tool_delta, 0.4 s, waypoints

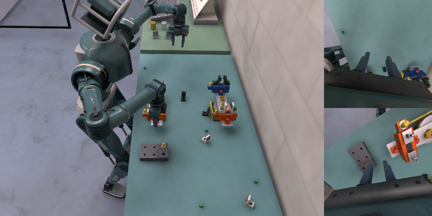R -11 960 876, -1 100 1, 23 0 97, 30. L 109 880 1426, 1 100 -1, 95 -1 -30, 47. Base. Camera 1110, 1 70 71, 100 -2 0

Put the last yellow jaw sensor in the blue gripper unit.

R453454549501500517500 L500501501 B500500500
